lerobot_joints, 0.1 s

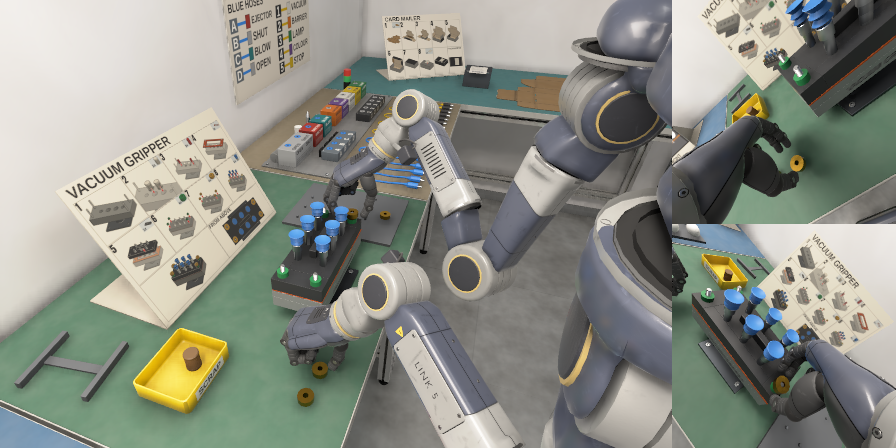R joints -13 24 45 109 14 -105 -51, 450 -277 933, -1 0 -100, 91 41 -1, 36, tips 15 22 124, 24 72 125, 6 72 125, -10 40 66, -22 39 60. L joints -94 3 52 108 -26 -80 39, 390 15 845, 0 0 -100, -100 0 0, 37, tips 15 -21 125, 24 -73 126, 6 -73 126, -10 -40 66, -22 -39 59. Torso joints 615. Base. Camera 194 401 1411, 32 -75 -57, -92 -40 0
{"right_j1.pos": -12.6, "right_j2.pos": 23.8, "right_j3.pos": 45.5, "right_j4.pos": 109.4, "right_j5.pos": 14.1, "right_j6.pos": -105.2, "right_j7.pos": -51.2, "right_grip.pos": 37, "right_thumb_x.pos": 15.1, "right_thumb_y.pos": 21.6, "right_thumb_z.pos": 124.2, "right_index_x.pos": 24.1, "right_index_y.pos": 72.4, "right_index_z.pos": 125.3, "right_middle_x.pos": 6.1, "right_middle_y.pos": 72.2, "right_middle_z.pos": 125.4, "right_ring_x.pos": -10.0, "right_ring_y.pos": 40.1, "right_ring_z.pos": 66.0, "right_little_x.pos": -21.6, "right_little_y.pos": 39.2, "right_little_z.pos": 60.0, "left_j1.pos": -93.8, "left_j2.pos": 2.6, "left_j3.pos": 52.4, "left_j4.pos": 107.5, "left_j5.pos": -25.9, "left_j6.pos": -80.1, "left_j7.pos": 39.0, "left_grip.pos": 38, "left_thumb_x.pos": 15.1, "left_thumb_y.pos": -21.2, "left_thumb_z.pos": 124.7, "left_index_x.pos": 24.0, "left_index_y.pos": -72.6, "left_index_z.pos": 125.8, "left_middle_x.pos": 5.7, "left_middle_y.pos": -72.9, "left_middle_z.pos": 125.9, "left_ring_x.pos": -9.7, "left_ring_y.pos": -40.4, "left_ring_z.pos": 66.0, "left_little_x.pos": -21.6, "left_little_y.pos": -39.2, "left_little_z.pos": 59.2, "t1.pos": 614.7, "forward.pos": 0.0, "left.pos": 0.0, "turn_left.pos": 0.0}

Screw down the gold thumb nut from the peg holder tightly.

{"right_j1.pos": -8.3, "right_j2.pos": 26.5, "right_j3.pos": 44.0, "right_j4.pos": 106.1, "right_j5.pos": 17.3, "right_j6.pos": -110.4, "right_j7.pos": -60.6, "right_grip.pos": 38, "right_thumb_x.pos": 15.3, "right_thumb_y.pos": 21.6, "right_thumb_z.pos": 124.2, "right_index_x.pos": 24.2, "right_index_y.pos": 72.5, "right_index_z.pos": 125.3, "right_middle_x.pos": 6.1, "right_middle_y.pos": 72.6, "right_middle_z.pos": 124.9, "right_ring_x.pos": -10.0, "right_ring_y.pos": 40.1, "right_ring_z.pos": 65.8, "right_little_x.pos": -21.5, "right_little_y.pos": 39.2, "right_little_z.pos": 60.0, "left_j1.pos": -93.9, "left_j2.pos": 2.4, "left_j3.pos": 52.3, "left_j4.pos": 107.7, "left_j5.pos": -25.9, "left_j6.pos": -80.3, "left_j7.pos": 39.1, "left_grip.pos": 39, "left_thumb_x.pos": 15.0, "left_thumb_y.pos": -21.3, "left_thumb_z.pos": 124.7, "left_index_x.pos": 23.9, "left_index_y.pos": -72.7, "left_index_z.pos": 125.8, "left_middle_x.pos": 5.6, "left_middle_y.pos": -73.0, "left_middle_z.pos": 125.9, "left_ring_x.pos": -9.7, "left_ring_y.pos": -40.2, "left_ring_z.pos": 65.5, "left_little_x.pos": -21.5, "left_little_y.pos": -39.2, "left_little_z.pos": 59.2, "t1.pos": 614.7, "forward.pos": 0.0, "left.pos": 0.0, "turn_left.pos": 0.0}
